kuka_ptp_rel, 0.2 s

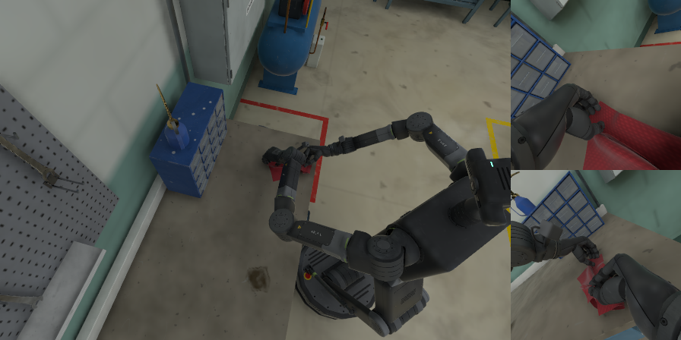R joints 76 20 -123 72 -123 -25 -72, 499 73 53, -31 90 -31, 95 29 -10, 0, tips 15 39 124, 19 51 126, 5 49 125, -13 47 122, -27 49 109. L joints 56 30 -67 79 28 -68 63, 596 178 15, 1 0 -100, -98 -20 -1, 21, tips 14 -29 124, 21 -65 125, 4 -65 125, -13 -65 122, -27 -68 109. Torso joints 360. Camera 84 637 1169, 39 -27 -88, -51 -86 4

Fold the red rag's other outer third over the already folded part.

R: PTP_REL {A1 0.24, A2 0.74, A3 0.20, A4 0.98, A5 0.10, A6 1.23, A7 -0.89}
L: GRIP(21.6)
